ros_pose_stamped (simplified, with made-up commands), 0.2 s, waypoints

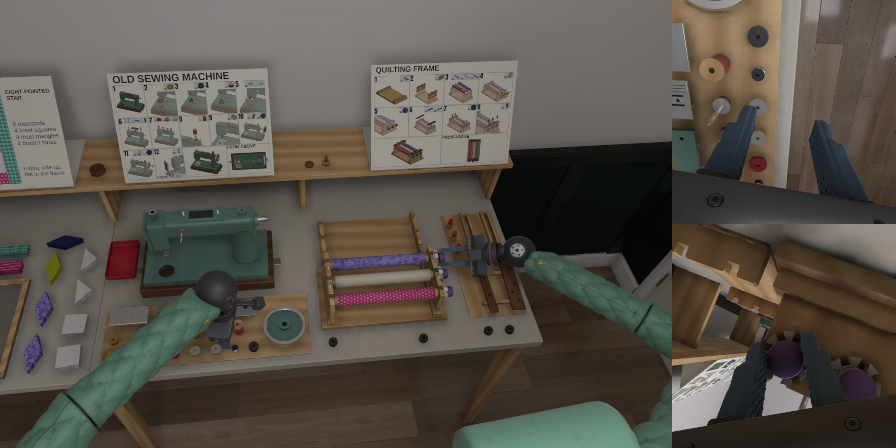R 807 -160 89, 28 87 -41, -83 0 -56, 28. L 576 455 166, 0 0 -100, -98 17 0, 44. Base. Camera -58 310 1391, 61 -10 -78, -11 -99 4
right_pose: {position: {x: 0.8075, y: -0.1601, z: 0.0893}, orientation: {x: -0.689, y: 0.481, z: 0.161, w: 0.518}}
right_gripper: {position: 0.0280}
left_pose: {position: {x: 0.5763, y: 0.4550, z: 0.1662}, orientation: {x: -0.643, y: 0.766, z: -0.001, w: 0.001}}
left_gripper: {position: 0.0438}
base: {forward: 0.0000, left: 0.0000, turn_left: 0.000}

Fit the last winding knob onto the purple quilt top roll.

right_pose: {position: {x: 0.8075, y: -0.1592, z: 0.0899}, orientation: {x: -0.691, y: 0.481, z: 0.159, w: 0.514}}
right_gripper: {position: 0.0000}
left_pose: {position: {x: 0.5765, y: 0.4549, z: 0.1661}, orientation: {x: -0.643, y: 0.766, z: -0.001, w: 0.001}}
